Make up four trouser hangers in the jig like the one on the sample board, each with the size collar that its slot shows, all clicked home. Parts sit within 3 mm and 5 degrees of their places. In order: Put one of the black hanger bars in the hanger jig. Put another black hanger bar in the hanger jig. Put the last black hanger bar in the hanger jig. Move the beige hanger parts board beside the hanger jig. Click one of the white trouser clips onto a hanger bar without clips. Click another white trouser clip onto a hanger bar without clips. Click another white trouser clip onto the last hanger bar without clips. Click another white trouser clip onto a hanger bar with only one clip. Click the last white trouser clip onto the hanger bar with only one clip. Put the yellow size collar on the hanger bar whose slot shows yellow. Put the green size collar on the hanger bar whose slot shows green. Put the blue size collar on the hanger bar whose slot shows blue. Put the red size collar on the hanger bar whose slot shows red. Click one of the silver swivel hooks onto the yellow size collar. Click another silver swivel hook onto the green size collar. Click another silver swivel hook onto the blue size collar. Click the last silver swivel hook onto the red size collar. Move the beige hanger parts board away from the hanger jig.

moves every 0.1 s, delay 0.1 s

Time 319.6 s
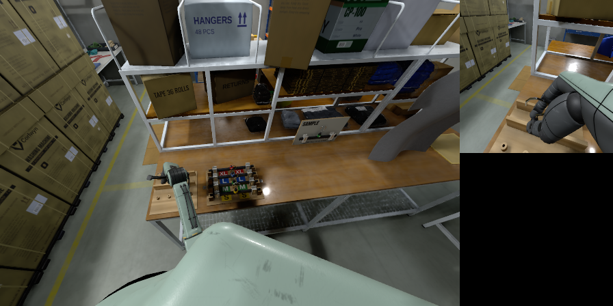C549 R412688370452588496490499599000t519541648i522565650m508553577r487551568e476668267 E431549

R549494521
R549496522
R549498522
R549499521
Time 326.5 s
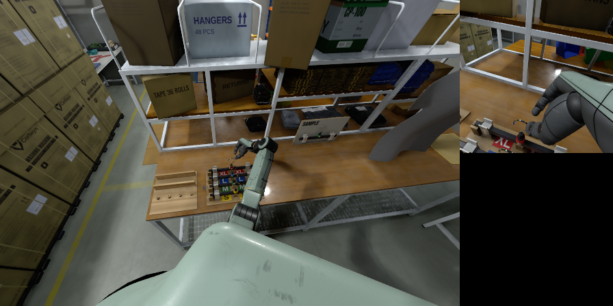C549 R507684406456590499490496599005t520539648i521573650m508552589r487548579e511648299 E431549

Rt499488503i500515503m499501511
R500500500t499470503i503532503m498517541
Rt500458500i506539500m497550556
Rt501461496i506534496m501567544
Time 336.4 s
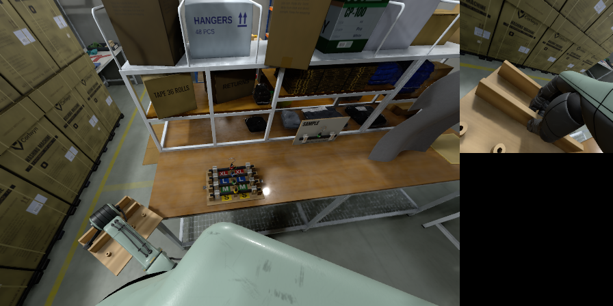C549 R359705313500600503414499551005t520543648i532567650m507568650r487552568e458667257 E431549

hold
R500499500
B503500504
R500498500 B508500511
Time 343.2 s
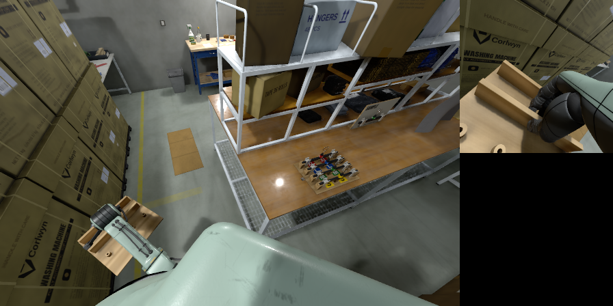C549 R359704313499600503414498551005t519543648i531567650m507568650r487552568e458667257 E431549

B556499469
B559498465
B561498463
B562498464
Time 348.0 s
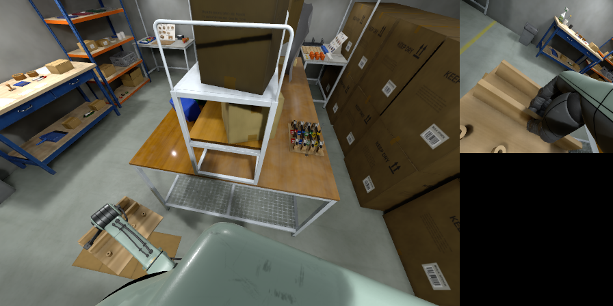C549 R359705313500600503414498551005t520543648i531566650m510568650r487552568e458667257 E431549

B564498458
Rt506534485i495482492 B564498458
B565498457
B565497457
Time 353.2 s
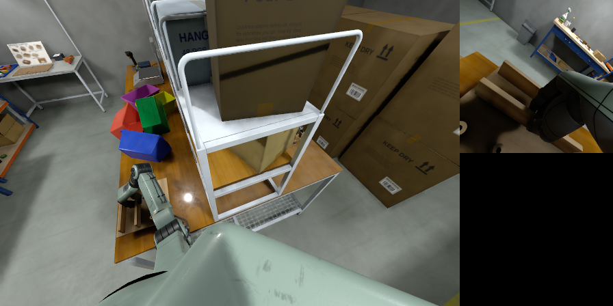C550 R371713340496600504406498467005t520543648i531567649m510567649r487552568e446652280 E431549

R501506499t506534484i496484493m497484491
hold
hold
hold
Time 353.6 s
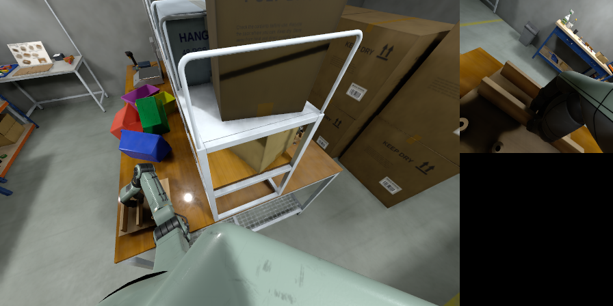C550 R371715341496600504406498466005t521543648i530568650m508567649r487552568e446651281 E431549

hold
hold
R499499498
R499500497
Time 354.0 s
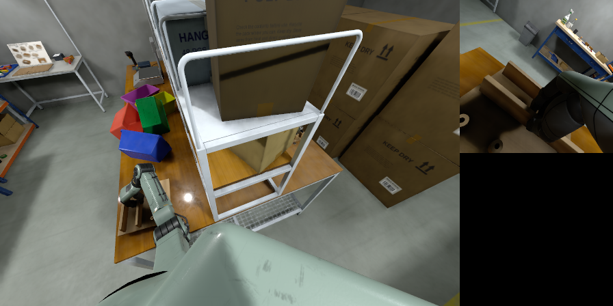C550 R371715340496600504406498466005t521543648i530568650m508567649r487552568e446651280 E431549

hold
hold
hold
R501502498499495500500
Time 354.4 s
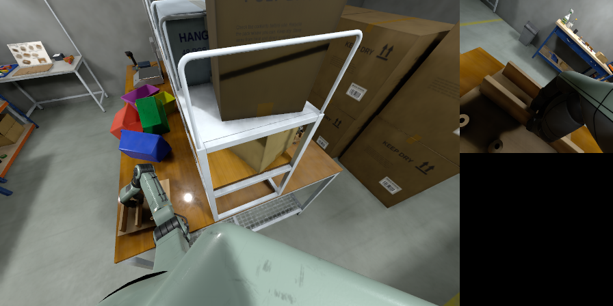C550 R370715340496600504406498466005t521543648i530568650m508567649r487552568e446651280 E431549

R502506498498491499500
R501506498499494499500t504533485m499485492
R500506497
R500505496
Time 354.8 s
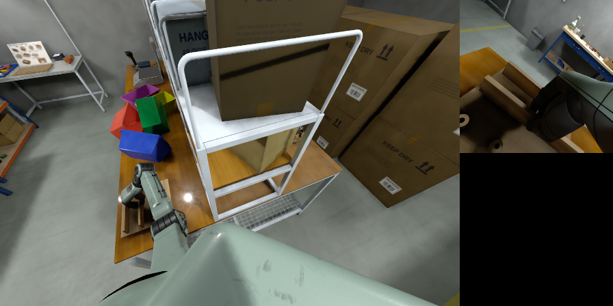C550 R371719340497600502409498458005t521543648i530568650m507567649r487552568e444648284 E431549

R500503496
R500502497
R500501498
R500501498
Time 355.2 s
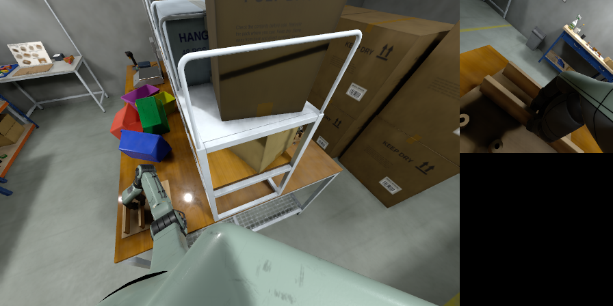C550 R371721340496600502409498459005t521543648i530568650m507567649r487552568e443648284 E431549

R501501498
R501501497
R501502497t503533485
hold
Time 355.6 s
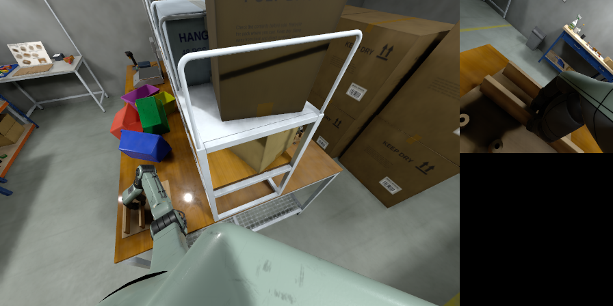C550 R371721340496600502409497459005t521543648i530568650m507567649r487552568e443648285 E431549

hold
Rt501517494i499491497m500492496
Rt501500500i500499500m500499500
Rt500499500i500501500m500501500
hold
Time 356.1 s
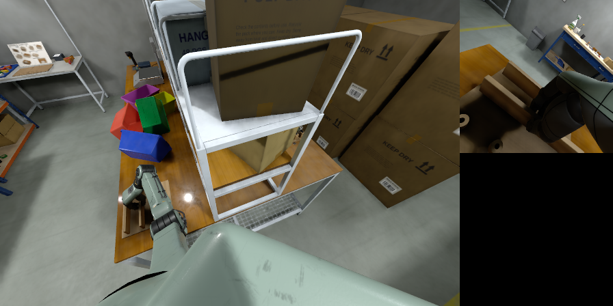C550 R371721340496600502409498459009t521541649i530569650m507568649r487552568e443648285 E431549

Rt500500499i500501500m500501500
Rm500501500
Rt500496500i500505500m500505500r500500501
Rt499491500i500509499m500510499r500498505
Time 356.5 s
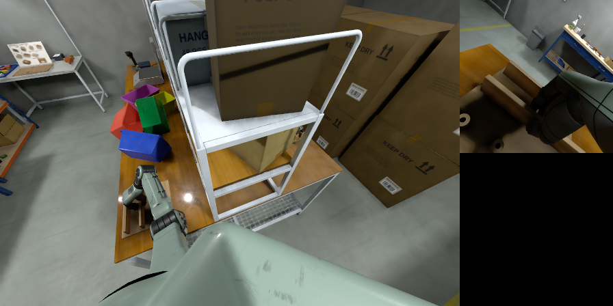C550 R371721340497600502409498459012t521540648i530572650m508570649r487552568e443648284 E431549

R500499498i500510499m500510500r500499506
R500492498t499495501i500505500m500506501r500499506
R500483498r500499506
R501474497m501500500r500498505
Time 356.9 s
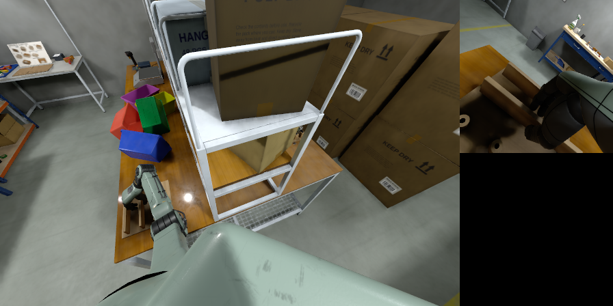C550 R371718340496600502409498459029t519532649i530580650m508580650r487550575e444649284 E431549

R502467496t500501500r500498504
R504463493
R507461491
R508462490
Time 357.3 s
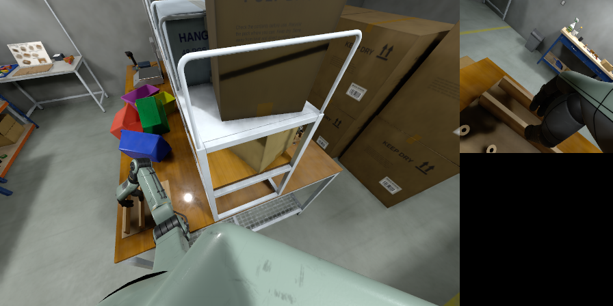C550 R373701338496600503409498459028t519532649i530580650m508580649r487548579e446652281 E431549

R507466490
R506472493
R505478496
R503488497
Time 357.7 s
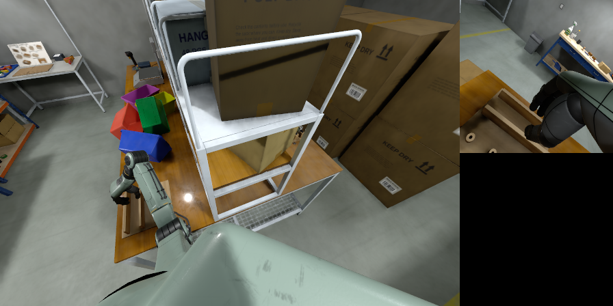C550 R376688335496600503409498459028t519532649i530580650m509580649r487548579e447653280 E431549

hold
R499500499
hold
hold
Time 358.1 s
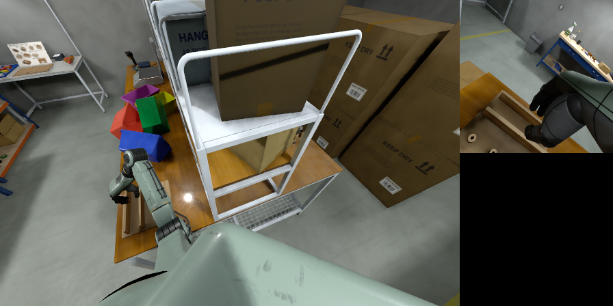C550 R377687335496600502409498459028t519532649i530580650m509580649r487548579e447652280 E431549

hold
hold
R499502498
hold
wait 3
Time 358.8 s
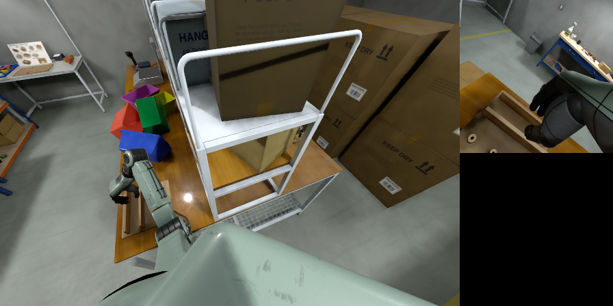C550 R377687335497600502409498459028t519532649i530580650m509580649r487548579e447652280 E431549

hold
hold
hold
hold
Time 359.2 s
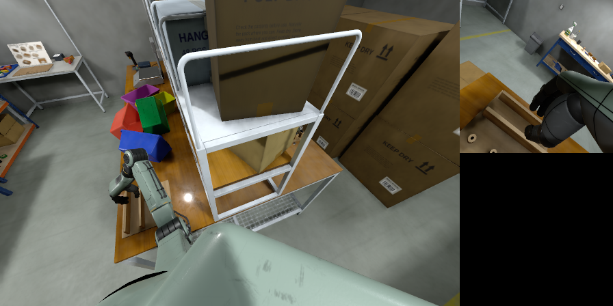C550 R377687335497600502409498459028t519532649i530580650m509580649r487548579e447652280 E431549

hold
hold
hold
hold
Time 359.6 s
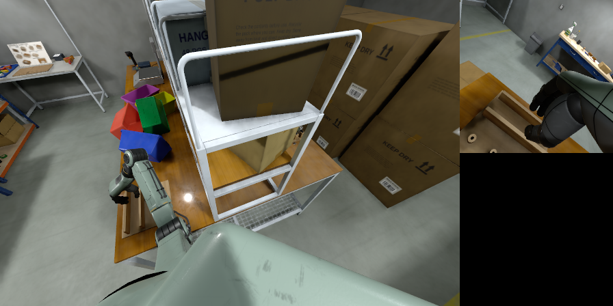C550 R377687335497600502409498459028t519532649i530580650m509580649r487548579e447652280 E431549

done
